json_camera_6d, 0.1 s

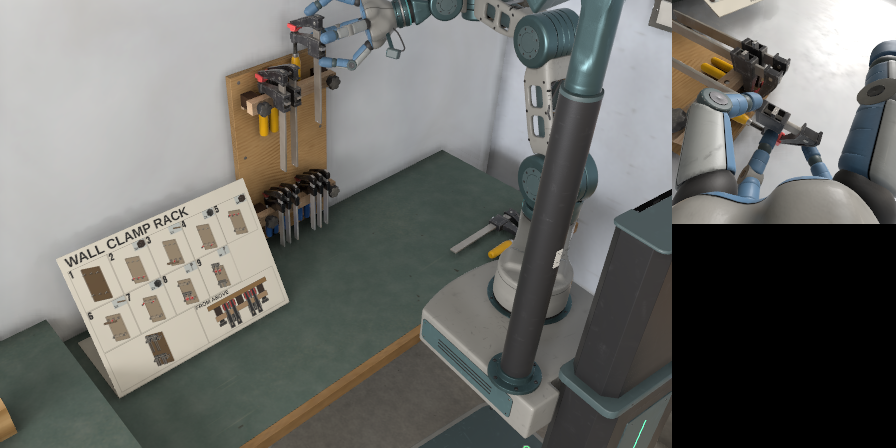R -34 -386 1440, -96 26 7, -27 -91 -31, 83, tips 0 -51 157, 123 0 139, 0 51 157, -26 0 163. Base. Camera 1119, 0 -79 -61
{"arm": {"position": [-0.034, -0.386, 1.440], "rotation": [0.013, 0.317, -0.948, -0.267, -0.913, -0.309], "gripper": 0.083, "thumb": [0.000, -0.051, 0.157], "index": [0.123, 0.000, 0.139], "middle": [0.000, 0.051, 0.157], "ring": [-0.026, 0.000, 0.163]}, "base": [0.000, 0.000, 0.000]}

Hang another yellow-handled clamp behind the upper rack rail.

{"arm": {"position": [-0.034, -0.382, 1.442], "rotation": [0.014, 0.318, -0.948, -0.265, -0.913, -0.310], "gripper": 0.068, "thumb": [0.000, -0.029, 0.152], "index": [0.123, 0.000, 0.139], "middle": [0.000, 0.015, 0.146], "ring": [-0.018, 0.000, 0.160]}, "base": [0.000, 0.000, 0.000]}
